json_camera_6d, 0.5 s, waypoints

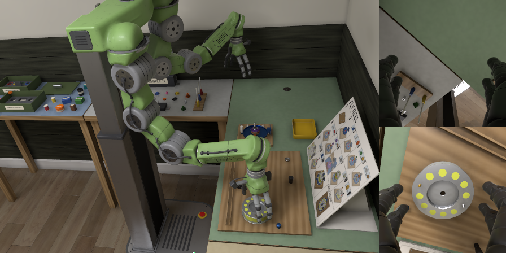R 235 272 1273, 12 80 58, -26 -54 80, 117, tips 18 -66 147, 18 67 146, -18 67 146, -18 -66 146. L 245 -293 1845, 12 81 58, 54 44 -72, 126, tips 18 74 147, 18 -74 147, -18 -74 147, -18 74 147. Base. Camera 1041, -12 -81 -58
{"right": {"position": [0.235, 0.272, 1.273], "rotation": [-0.960, 0.242, -0.142, -0.255, -0.544, 0.799], "gripper": 0.117, "thumb": [0.018, -0.066, 0.147], "index": [0.018, 0.067, 0.146], "middle": [-0.018, 0.067, 0.146], "ring": [-0.018, -0.066, 0.146]}, "left": {"position": [0.245, -0.293, 1.845], "rotation": [0.837, -0.393, 0.381, 0.535, 0.439, -0.722], "gripper": 0.126, "thumb": [0.018, 0.074, 0.147], "index": [0.018, -0.074, 0.147], "middle": [-0.018, -0.074, 0.147], "ring": [-0.018, 0.074, 0.147]}, "base": [0.000, 0.000, 0.000]}

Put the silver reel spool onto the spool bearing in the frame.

{"right": {"position": [0.240, 0.295, 1.289], "rotation": [-0.962, 0.235, -0.137, -0.247, -0.546, 0.801], "gripper": 0.117, "thumb": [0.018, -0.066, 0.146], "index": [0.018, 0.066, 0.146], "middle": [-0.018, 0.067, 0.146], "ring": [-0.018, -0.066, 0.146]}, "left": {"position": [0.245, -0.293, 1.845], "rotation": [0.837, -0.392, 0.382, 0.535, 0.440, -0.721], "gripper": 0.126, "thumb": [0.018, 0.074, 0.147], "index": [0.018, -0.074, 0.147], "middle": [-0.018, -0.074, 0.147], "ring": [-0.018, 0.074, 0.147]}, "base": [0.000, 0.000, 0.000]}
